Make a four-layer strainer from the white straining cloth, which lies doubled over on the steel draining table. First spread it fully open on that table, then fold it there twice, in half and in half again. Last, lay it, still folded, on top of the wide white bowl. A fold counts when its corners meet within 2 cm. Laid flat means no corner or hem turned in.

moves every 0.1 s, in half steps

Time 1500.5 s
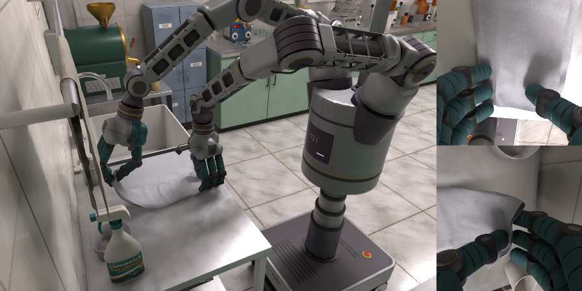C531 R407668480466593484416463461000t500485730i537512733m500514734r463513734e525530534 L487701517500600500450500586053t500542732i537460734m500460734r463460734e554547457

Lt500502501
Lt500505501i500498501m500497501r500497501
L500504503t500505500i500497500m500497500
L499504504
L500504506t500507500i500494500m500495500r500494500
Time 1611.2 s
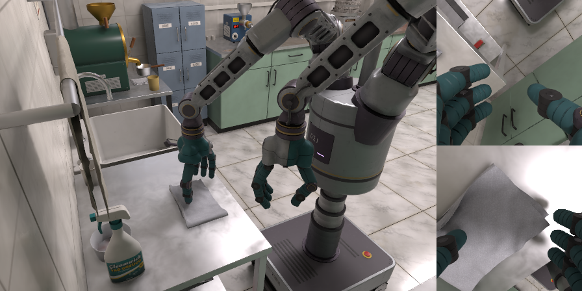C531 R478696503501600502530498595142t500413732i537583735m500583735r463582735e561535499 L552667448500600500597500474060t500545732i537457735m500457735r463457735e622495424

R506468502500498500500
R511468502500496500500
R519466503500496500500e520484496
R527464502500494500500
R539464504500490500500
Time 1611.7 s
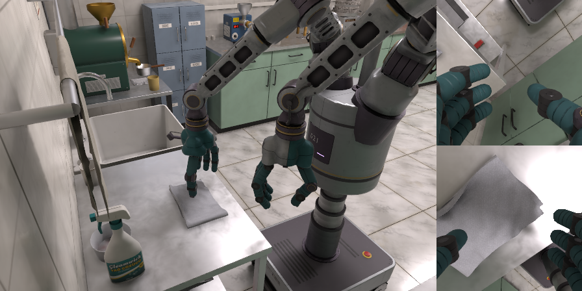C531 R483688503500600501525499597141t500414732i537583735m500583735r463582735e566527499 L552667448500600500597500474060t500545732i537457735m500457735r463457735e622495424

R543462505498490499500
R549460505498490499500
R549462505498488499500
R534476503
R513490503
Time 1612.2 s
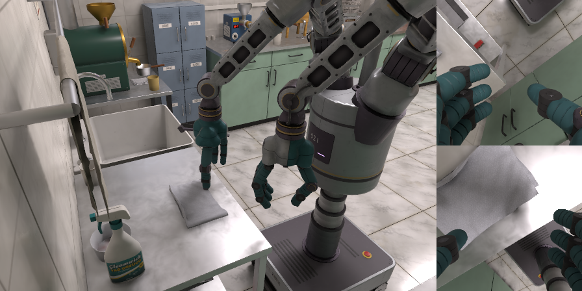C531 R493680503499600499517501599141t500414732i537583735m500583735r463583735e574515502 L552667448500600500597500474060t500545732i537457735m500457735r463457735e622495424

hold
hold
hold
hold
hold
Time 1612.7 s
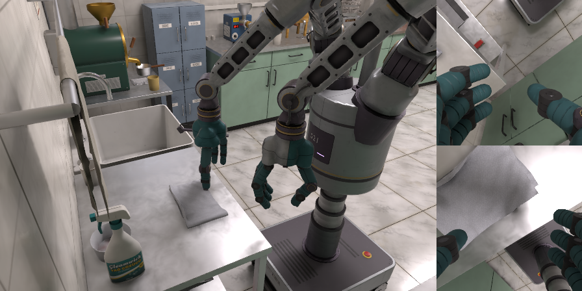C531 R493681503500600500517500598141t500414732i537583735m500583735r463583735e573516501 L552667448500600500597500474060t500545732i537457735m500457735r463457735e622495424

R503496503
hold
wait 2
L524500481500486500500e518504489
L548502457500474500500
L561504445500468500500
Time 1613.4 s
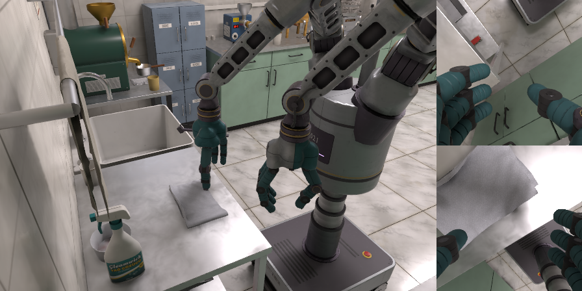C531 R493681503500600500517500598141t500414732i537583735m500583735r463583735e574516501 L556668443500600500599500483060t500545732i537457735m500457735r463457735e626495424

R503496503 L563504446500468500500
L557504449500468500500
L559504448500470500500
L559504448498470499500
L559504448498468499500e533500492
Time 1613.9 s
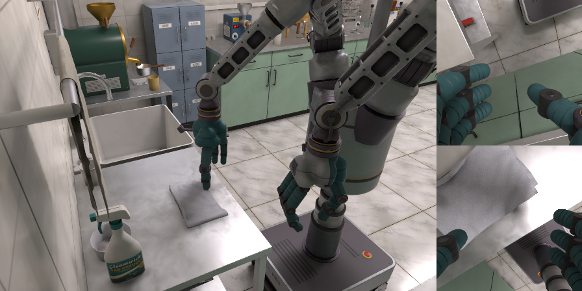C531 R493680503500600500517500598141t500414732i537583735m500583735r463583735e573516501 L572670428499600500599501512060t500545732i537457735m500457735r463457735e637491423

L559504448498468499500
L559504448498470499500
L559504448498470499500
L555504452498470499500
L535502472498482499500
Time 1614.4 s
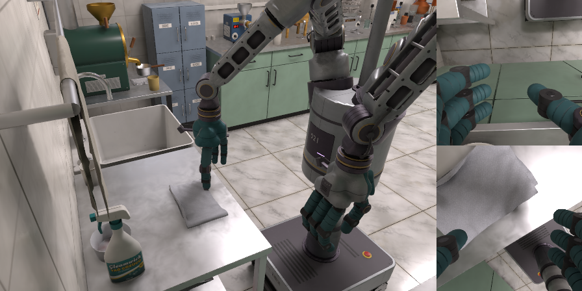C531 R493680503500600500517500598141t500414732i537583735m500583735r463583735e573516501 L586672414499600501592500540060t500545732i537457735m500457735r463457735e647490423

L514496491498494499500
hold
hold
hold
hold
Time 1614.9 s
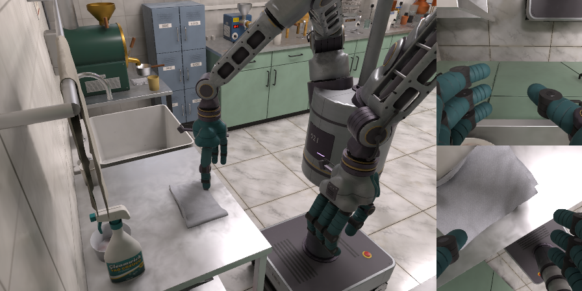C531 R493681503500600500517500598141t500414732i537583735m500583735r463583735e573516501 L588672412500600500590500543060t500545732i537457735m500457735r463457735e647490423

R489512509498490496500t500505500i500495500m500494500r500495500
R477528517498482493500t500511500i500489500m500489500r500490500e444530510
R470536522497480492500t500511500i500488500m500488500r500489500e436536513
R473532519495482493500t500509500i500488500m500488500r500489500
R480528514495486496500t500506500i500488500m500488500r500488500
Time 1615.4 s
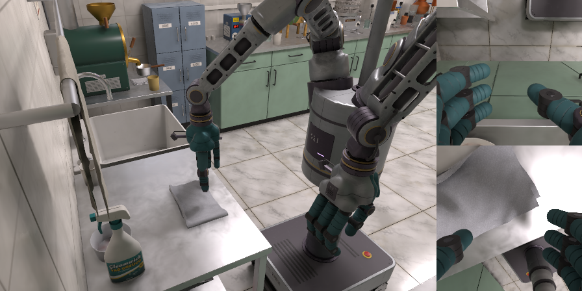C531 R488688506506600499504501600119t500424732i537571735m500571734r463571735e562521504 L588672412500600500591500542060t500545732i537457735m500457735r463457735e647490423

R486524507497492497500t500505500i500488500m500488500r500488500 L503496503
R492520503t500506500i500495500m500495500r500495500
R493518499t500509500i500495500m500495500r500495500
R494516500t500501500i500499500m500499500r500499500
R496516502t500502500i500497500m500497500r500497500
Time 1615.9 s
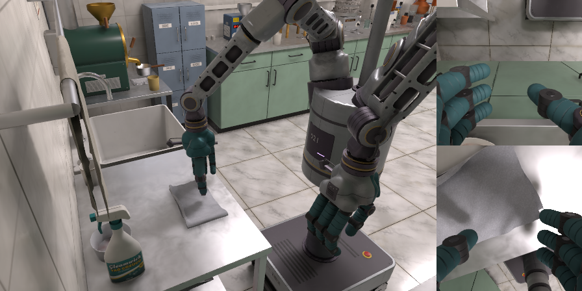C531 R486694507508600499500501600100t500432732i537560735m500560735r463561735e556526505 L588672412500600500591500542060t500545732i537457735m500457735r463457735e647490423

R496514502t500502500
R497512500t500505500m500499500
R497510500t500505500
R499506502t500505500
R500502503t500501500i500499500m500499500r500498500
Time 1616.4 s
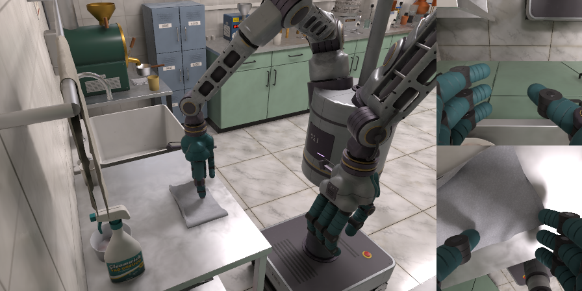C531 R485698506507600499500501600095t500436732i537559735m500559735r463559735e554529505 L588672412500600500591500542060t500545732i537457735m500457735r463457735e647490423

Rt500504500i500497500m500497500r500497500
Rt500501500i500499500m500499500r500499500
Rt500502500i500501500m500501500
R500498503i500501500m500501500
R500502503i500501500
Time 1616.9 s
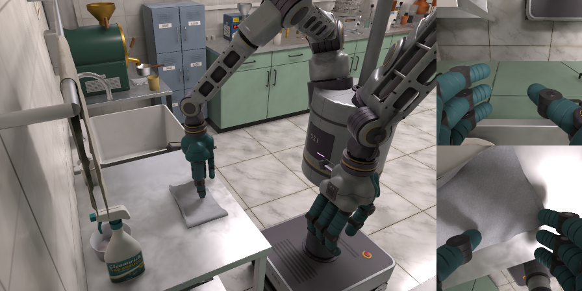C531 R484698506507600498500502600092t500438732i537558735m500558735r463558735e554529505 L588672412500600500591500542060t500545732i537457735m500457735r463457735e647490423

R500504503500498500500r500501500
R500506503
R502506501
R503506503
R500506503
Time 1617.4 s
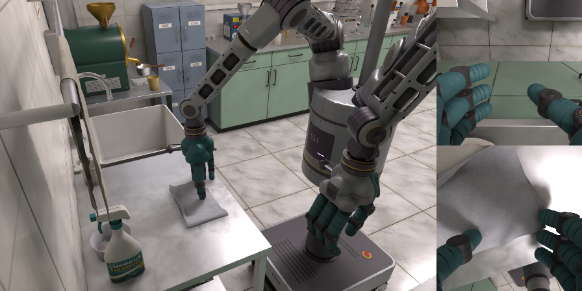C531 R484700506507600499499501600092t500438732i537558734m500558735r463558735e554531505 L588672412500600500591500542060t500545732i537457735m500457735r463457735e647490423

hold
hold
hold
R503502500498502499500t500502500i500500501m500499500r500499500
R506502500498504499500t500503500i500499501r500498500
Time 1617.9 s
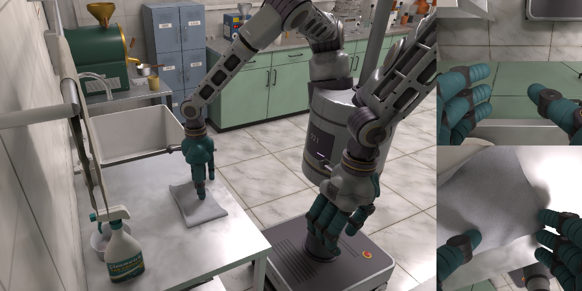C531 R484700506506600500500500600091t500439732i537557734m500558735r463558735e554531504 L588672412500600500591500542060t500545732i537457735m500457735r463457735e647490423

R507500498498506499500t500506499i500497500m500497499r500497499
R507500498498508499500t500507499i500496500m500496500r500496499
R507500498497508497500t500506499i500496500m500496500r500496499
R506500500497508497500t500505500i500496500m500496500r500496500e498510496
R504500498498508499500t500505500i500496500m500496500r500496500
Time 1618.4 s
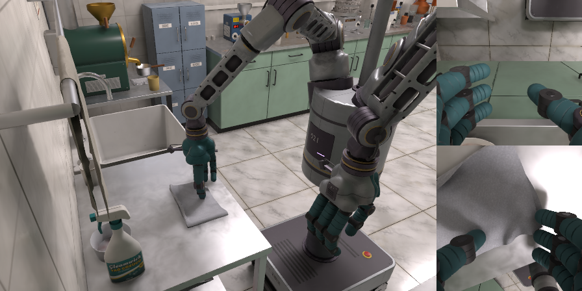C531 R485700505507600499507500600078t500446731i537553734m500553734r463553734e556532503 L588672412500600500591500542060t500545732i537457735m500457735r463457735e647489423

R505500497498508499500i500496500m500496500r500496500
R505500497498508499500t500504500i500496500m500496500r500496500
R506500500497508500500t500504500i500496500m500496500r500496500
R506500500497508500500t500504500i500496500m500496500r500496500
R506500500498508499500t500504500i500496501r500497500
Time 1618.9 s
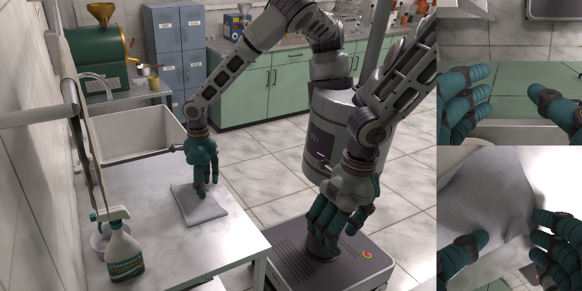C531 R486701504506600498514501599068t500452731i537547734m500547734r463547734e557532502 L588672412500600500591500542060t500545732i537457735m500457735r463457735e647489423

R503500500498506499500m500497500r500497500
Ri500498501
Ri500498500m500498500
hold
R503500503498500499500t500499500
hold
R502494501
R500488503i500500501
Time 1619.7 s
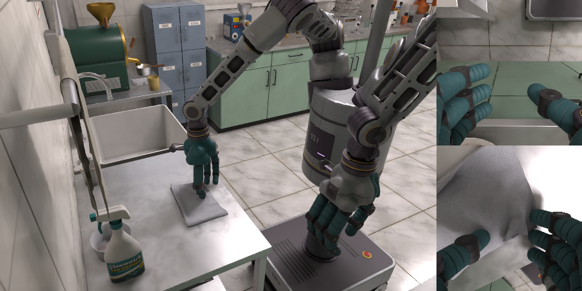C531 R487700504506600498516501599064t500453731i537544734m500544734r463545734e557532501 L588672412500600500591500542060t500545732i537457735m500457735r463457735e647489423

R500482506
R502478507t500497501i500504501m500504501r500503501
R502476507t500496500i500504500m500504500
R505474510r500503500
R510474516t500498500
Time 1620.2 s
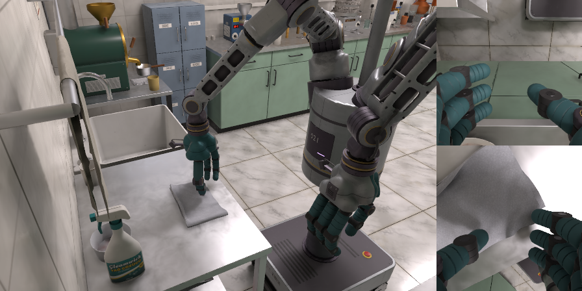C531 R487695505506600498516501599070t500450732i537548735m500548734r463547735e558528503 L588672412500600500591500542060t500545732i537457735m500457735r463457735e647489423

R514474520r500501500
R517472523
R519472524
R514482517
hold
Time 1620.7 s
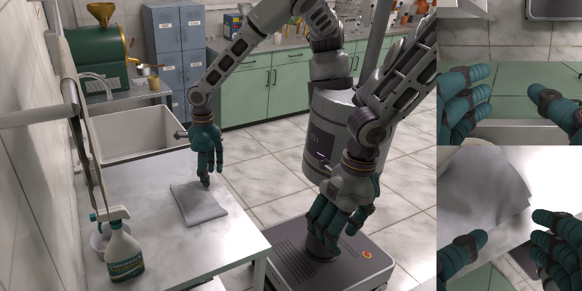C531 R491690510506600497516502599071t500449732i537549735m500548734r463548735e561520505 L588672412500600500591500542060t500545732i537457735m500457735r463457735e647489423

R500498503
hold
hold
hold
hold
R500496503
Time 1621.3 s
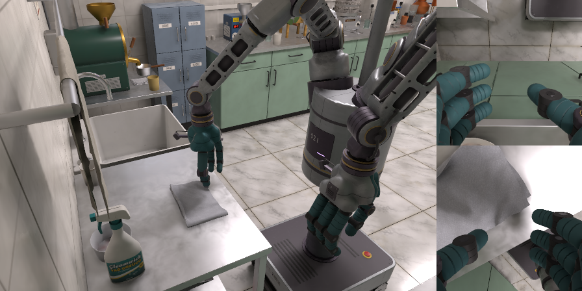C531 R491690510507600498516501599071t500449732i537549735m500548734r463548735e561521505 L588672412500600500591500542060t500545732i537457735m500457735r463457735e647489423

hold
hold
R498508493500486500500t500494500i500506500m500506500r500506500
R495518485500472500500t500488500i500511500m500512500r500511500
R493524481500468500500t500483500i500516500m500516500r500516500e489530491
R494520482499470502500t500482500i500518500m500518500r500518500e491526492
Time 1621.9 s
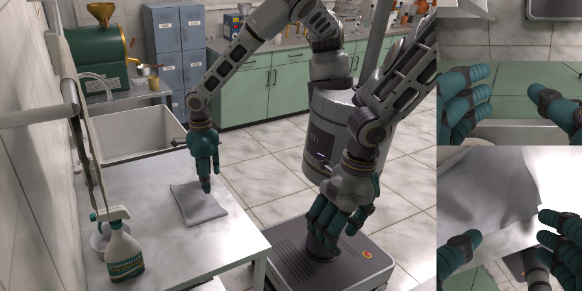C531 R489694506507600500498500600096t500437732i537561735m500561734r463561735e559524504 L588672412500600500591500542060t500545732i537457735m500457735r463457735e647489423

R498518487497476500500t500484500i500516500m500515500r500516500e491522495
R498514490497480500500i500510500e489518498
R500512494499488502500e490516499
R500510497499494502500e490514499
R500510500
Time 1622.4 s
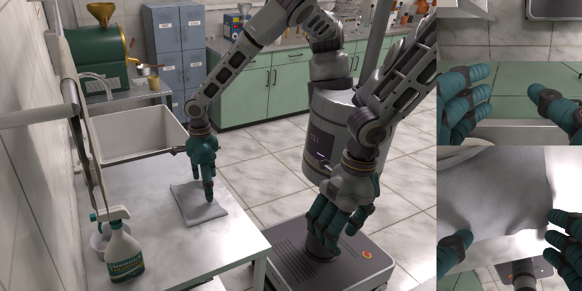C531 R489698504507600500484501599121t500424732i537574735m500573734r463574735e557528503 L588672412500600500591500542060t500545732i537457735m500457735r463457735e647490423

R499508502
R502508504
R503506503
R503504503
R500502503
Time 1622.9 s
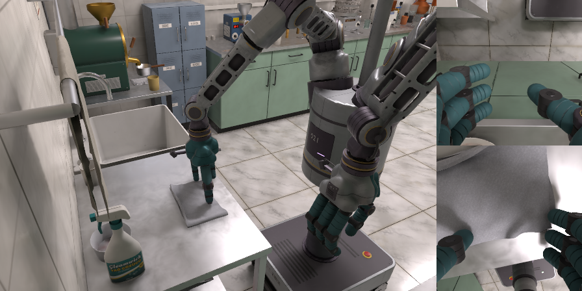C531 R489700504507600500484501599121t500424732i537574734m500573734r463574735e557529503 L588672412500600500591500542060t500545732i537457735m500457735r463457735e647489423

R500502503
hold
hold
R503500503t500501500i500498500m500499500r500498500
R504500501498502499500t500503500m500498500r500499500
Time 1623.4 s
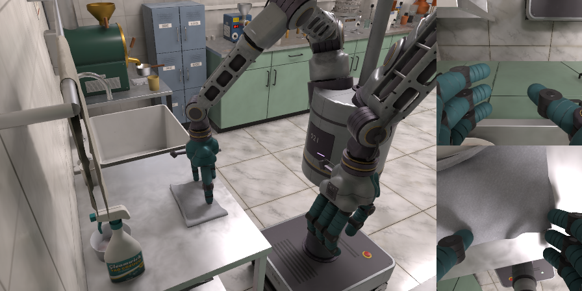C531 R489700504506600501485500599121t500424732i537573734m500573734r463573735e557530503 L588672412500600500591500542060t500545732i537457735m500457735r463457735e647489423

R505500497498504499500t500506500i500497500m500497500r500497500
R505500497497506497500t500508500i500496500m500496500r500497500
R505500497497506497500t500507500m500496500r500496500
R506500500498506499500t500506500i500495501m500496500r500496500
R507500498498506499500t500506500i500494501m500495500r500495500
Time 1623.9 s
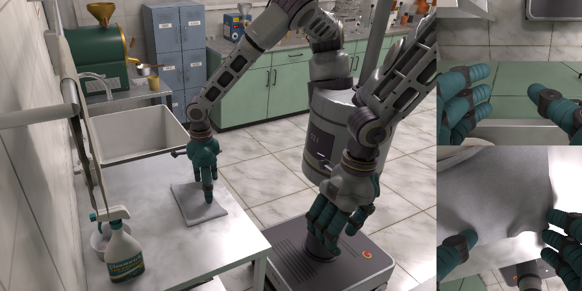C531 R490701503507600501490500599107t500433732i537570734m500568734r463569735e558530502 L588672412500600500591500542060t500545732i537457735m500457735r463457735e647489423

R507500498497506500500t500505500i500494501m500495500r500495500
R505500497497506500500t500505500i500494500m500495500r500495500
R505500497497506497500t500505500i500494500m500495500r500496500
R505500497497506497500t500505500i500494500m500496500r500496500
R504500498498506499500t500505500i500494500m500496500r500496500
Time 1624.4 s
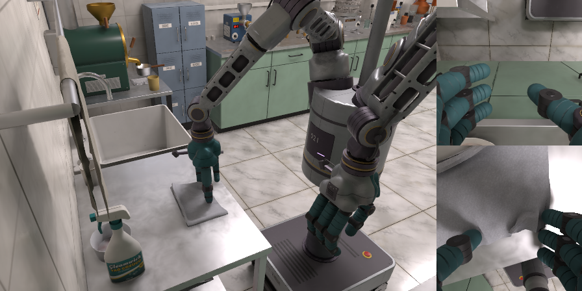C531 R491700501506600500495500600094t500439732i537563734m500561734r463562735e559530501 L588672412500600500591500542060t500545732i537457735m500457735r463457735e647489423

R506500500498504499500t500503500m500497500
Rm500497500r500497500
Ri500497501
R500500503m500498500r500498500
hold
Ri500498500
Rt500499500
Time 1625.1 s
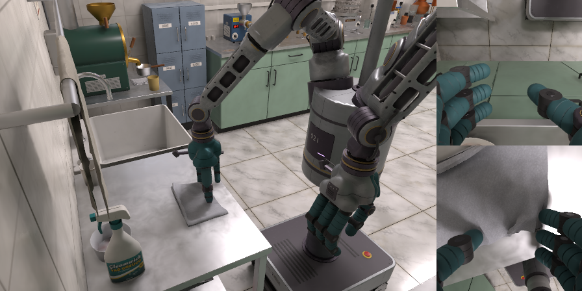C531 R491700501506600500497500600089t500441732i537559734m500557735r463559735e560530501 L588672412500600500591500542060t500545732i537457735m500457735r463457735e647489423

R503502500498498499500t500498500i500500501m500502500r500501500
R504502498498496499500t500496500i500502500m500503500r500502500
Rt500492500i500506500m500507500r500506500
R504502498497496497500t500495500i500503500m500504500r500503500
R504500498497496497500t500491500i500506501m500506500r500506500
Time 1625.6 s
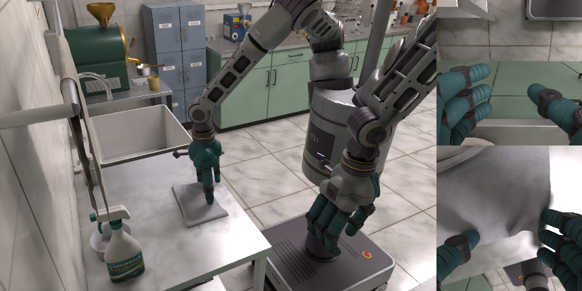C531 R491701500507600500494500600099t500435732i537563734m500563735r463563735e560530501 L588672412500600500591500542060t500545732i537457735m500457735r463457735e647489423

R506500500498496499500t500494500m500503500r500503500
R504502498t500491500i500508501m500505500r500505500
R504502498498498499500t500496500
R503502500497496497500t500495500i500509500m500505500r500505500
R504502501t500496500i500509500m500504500r500504500
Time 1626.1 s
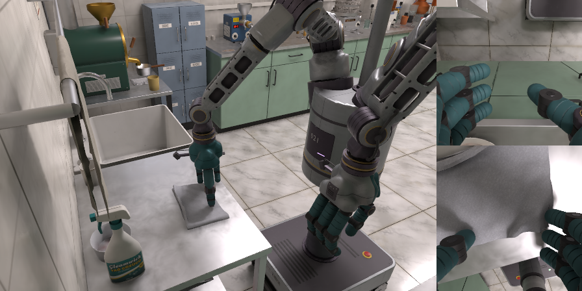C531 R492701499506600501490500600114t500427732i537570734m500569735r463569735e561530500 L588672412500600500591500542060t500545732i537457735m500457735r463457735e647489423

R504502501498498499500t500495500i500508500m500504500r500504500
R504500498498498499500t500496500i500507500
R503500500t500497500
Ri500502501
Ri500500501
Rt500501500m500499500r500499500
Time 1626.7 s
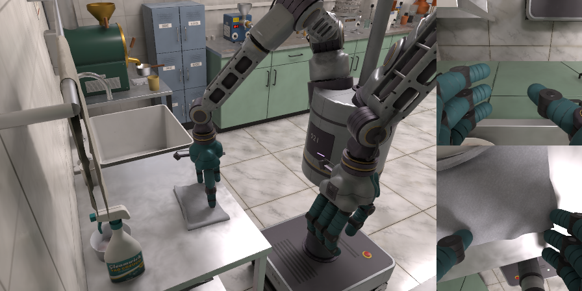C531 R492701499506600501489499599120t500423732i537577735m500571735r463571735e561530500 L588672412500600500591500542060t500545732i537457735m500457735r463457735e647489423

R503496503t500505500i500497500m500498500r500498500
R503484503t500508500i500496500m500496500r500497500
R500474503i500496500
R499470502i500496500m500497500r500497500
R500478503t500505500i500495500m500496500r500495500
